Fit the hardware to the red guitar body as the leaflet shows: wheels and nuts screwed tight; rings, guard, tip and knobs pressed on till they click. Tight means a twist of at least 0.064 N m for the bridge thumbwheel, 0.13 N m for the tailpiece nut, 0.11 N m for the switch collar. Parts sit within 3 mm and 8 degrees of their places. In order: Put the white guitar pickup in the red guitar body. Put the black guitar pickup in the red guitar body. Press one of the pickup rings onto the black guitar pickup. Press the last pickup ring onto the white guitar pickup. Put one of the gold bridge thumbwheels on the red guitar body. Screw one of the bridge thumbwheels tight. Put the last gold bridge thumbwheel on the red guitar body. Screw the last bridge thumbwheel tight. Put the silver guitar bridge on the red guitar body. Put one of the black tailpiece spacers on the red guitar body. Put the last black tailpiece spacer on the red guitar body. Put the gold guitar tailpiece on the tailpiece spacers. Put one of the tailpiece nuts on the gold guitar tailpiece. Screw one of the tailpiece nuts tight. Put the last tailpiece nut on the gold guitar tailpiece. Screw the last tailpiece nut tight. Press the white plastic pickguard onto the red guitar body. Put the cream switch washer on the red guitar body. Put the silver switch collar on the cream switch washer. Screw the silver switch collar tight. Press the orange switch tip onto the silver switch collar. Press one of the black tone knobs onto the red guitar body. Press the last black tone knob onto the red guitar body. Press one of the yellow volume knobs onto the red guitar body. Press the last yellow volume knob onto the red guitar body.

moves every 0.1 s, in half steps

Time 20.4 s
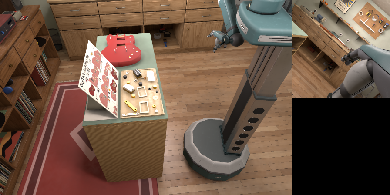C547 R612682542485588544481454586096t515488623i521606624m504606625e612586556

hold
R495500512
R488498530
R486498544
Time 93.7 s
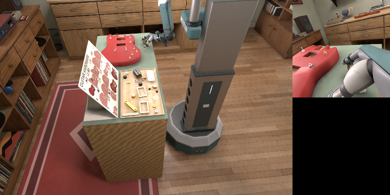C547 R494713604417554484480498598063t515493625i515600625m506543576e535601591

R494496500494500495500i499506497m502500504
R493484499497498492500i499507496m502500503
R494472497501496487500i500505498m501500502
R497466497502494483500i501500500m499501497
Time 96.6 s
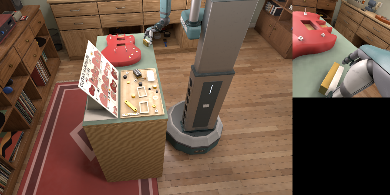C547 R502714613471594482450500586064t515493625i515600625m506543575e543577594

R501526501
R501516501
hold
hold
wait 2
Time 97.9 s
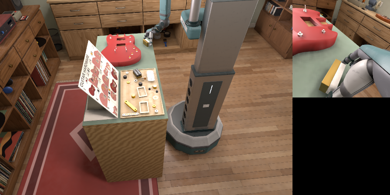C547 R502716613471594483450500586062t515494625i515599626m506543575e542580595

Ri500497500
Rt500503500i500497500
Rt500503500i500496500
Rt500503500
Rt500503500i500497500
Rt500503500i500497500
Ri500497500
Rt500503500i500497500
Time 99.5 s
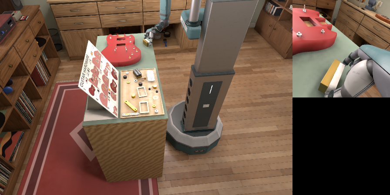C547 R503716614471594483450500587045t515505625i515586626m506544572e542580595

Rt500505500m500500497
Rm500500497
Rt500507500i501494500m500500497
Rt500510500i501490500m500500497
R500498500m500500497
R500488500501498499500t501511500i501489500m500500497
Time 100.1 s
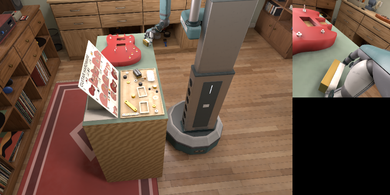C547 R502716614471594483450500587044t515506625i515586626m506544567e542580595

R500478500504494496500m500500497
R496474499507486490500
R493476496509480487500
R491484495512474484500m500501499
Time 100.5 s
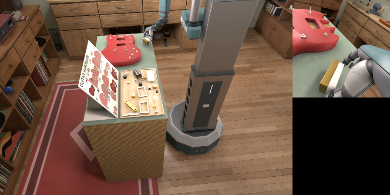C547 R502712614478596485442500582044t515506625i516586626m506544564e543575593

R490492493513472482500
R490496493515470484500
R488498492514470485500
R488498492515470487500
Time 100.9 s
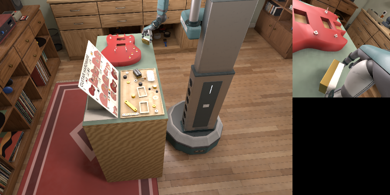C547 R501711613492599491426500568045t515506625i516586626m506545563e543573591

R488498492515470487500
R491498492517468488500
R493498490518468489500
R493498490517470491500
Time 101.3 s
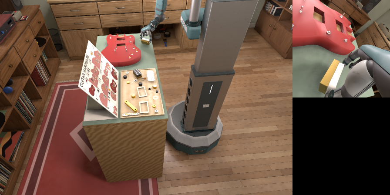C547 R499711612501600503413500550045t515506625i516586626m506545563e542572589

R493498490518470492500
R493500490518470492500
R493500490520470494500
R493500490520470494500
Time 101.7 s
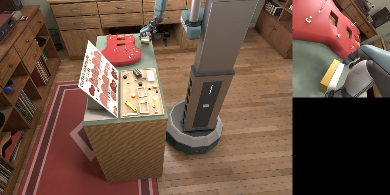C547 R498711611505599516405500530045t515506625i516586626m506545563e541572587

R494500489521470495500
R494500489522470496500
R495500490522470496500
R495500490523472499500
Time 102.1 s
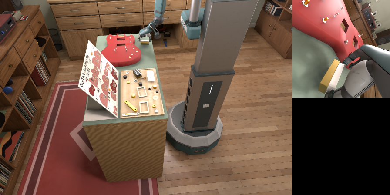C547 R496711609503594533400500508045t515506625i516586626m506545563e539573585

R495500490524472500500
R497500492526474502500
R497500492526474502500
R498502490527474503500
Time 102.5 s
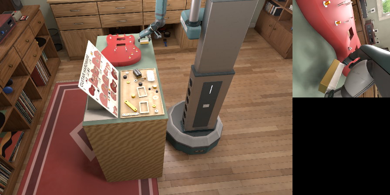C547 R495711608494587549401500489045t516506625i516586626m506545563e537576584

R498502490528476505500
R498502490527478506500
R500502492529480507500t502511500i500490500
R498502493530480509500
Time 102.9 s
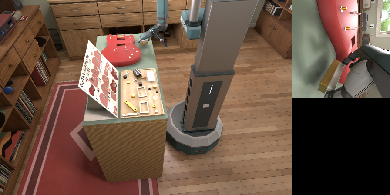C547 R494711607482575563404500473045t516506625i516586626m506545563e535580582

R498504493532480510500
R498504493530482512500
R500504494527486512500
R501502496517492508500t499511500
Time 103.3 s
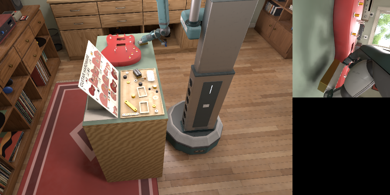C547 R493711606470561574408500462045t518506625i515586626m506545563e532588582

hold
hold
R500500500501500501500
R500506500512496505500
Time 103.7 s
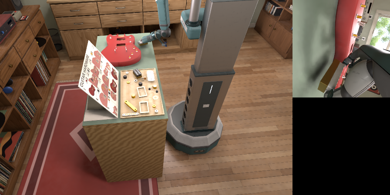C547 R493711606466556576409500460045t517506625i515586626m506545563e532590582

R503512500523492510500
R504514498529490513500
R503514497527492514500
R503516497520494511500t498510500
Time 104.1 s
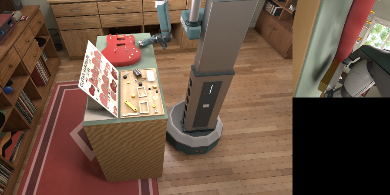C547 R493713606459541581411500455045t517506625i515586626m506545563e530601582

R503518497
hold
R500502500
hold
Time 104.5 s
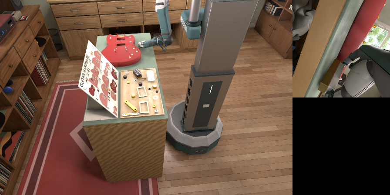C547 R493715606456534583412500453045t516506625i515586626m506545563e530606582

hold
Rt500508500i500492500
R500500500499500499500t500506500i500494500
R499498501487504493500t500505500i500495500m500500501
R499494501475508488500t499504500i500496500m500500502
R497492503468510484500t499504500m500500503
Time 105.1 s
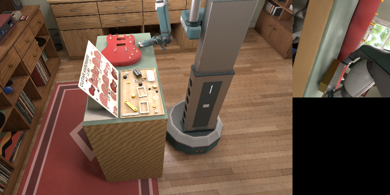C547 R493715606460543581411500455045t516505625i515586626m506545564e530601582

R497494503465512484500t499503500i500496500
R497494503467514486500i500497500m500499502
R497494503467516486500m500499502
R497494503468516487500t500503500m500499502
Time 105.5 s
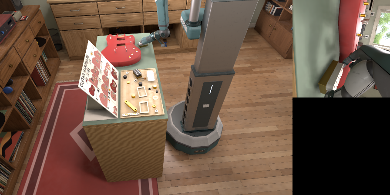C547 R493715606471562573407500463045t515505625i515587626m506544567e532590582

R496494504467518489500m500500502
R496494504468520490500
R496494504469522493500i500497500m500500501
R499496504470524494500m500500501
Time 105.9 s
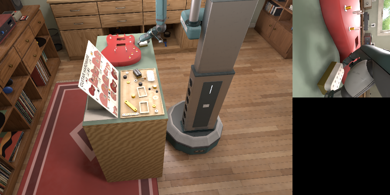C547 R493715606487581557403500478045t516505624i515587626m506544569e534582582

R499496504470524494500
R496496504472526495500
R496498504473524497500
R497498503483516498500
